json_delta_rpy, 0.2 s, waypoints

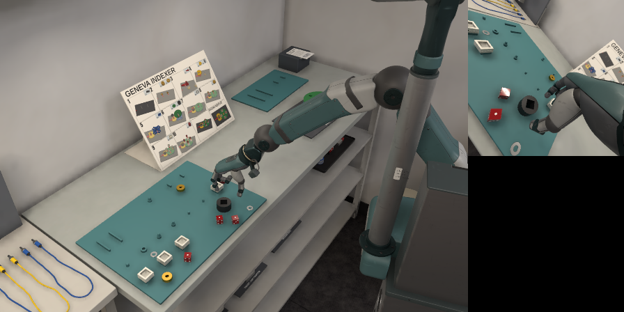R 53 617 68, -2 0 -100, 4 100 0, 39, tips 15 10 124, 15 84 126, 6 44 75. Base. Camera -900 260 960, 75 27 -60, 33 -94 -1

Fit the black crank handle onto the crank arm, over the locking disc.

{"arm": {"position": {"x": -17.6, "y": 5.4, "z": -12.7}, "rotation": {"roll": 0.1, "pitch": -1.0, "yaw": 3.1}, "thumb": {"thumb_x": 0.0, "thumb_y": 0.6, "thumb_z": 0.0}, "index": {"index_x": 0.0, "index_y": -0.4, "index_z": 0.0}, "middle": {"middle_x": -0.5, "middle_y": 0.0, "middle_z": -0.2}}, "base": {"forward": -0.2, "left": 0.0, "turn_left": 0.0}}
